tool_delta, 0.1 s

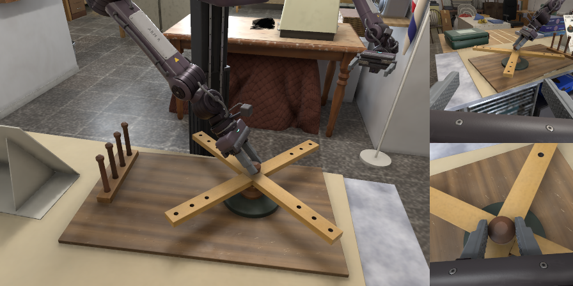R 116 515 674, 62 74 -26, -38 -1 -92, 35. L 543 379 1055, -63 12 -77, -77 6 64, 110. Base. Camera 645, 1 55 83, 100 -2 0

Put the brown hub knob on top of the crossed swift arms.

R498500502500500500490 L500500500 B500500500
